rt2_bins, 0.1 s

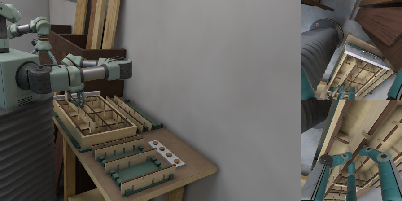R 337 -153 133, 14 -8 -99, 86 -48 16, 21, tips 0 -7 144, 22 11 147, -22 11 147. L 445 210 265, 0 -1 -100, 89 45 0, 142, tips 0 109 127, 95 -55 129, -95 -55 129. Base. Camera -691 -1046 715, 85 38 -37, 44 -89 11

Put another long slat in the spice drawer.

0 128 128 128 128 128 128 243 128 128 128 128 128 128 128 128 128 128 128 128 128 128 128 0 128 128 128 128 128 128 128 128 128 128 128 128
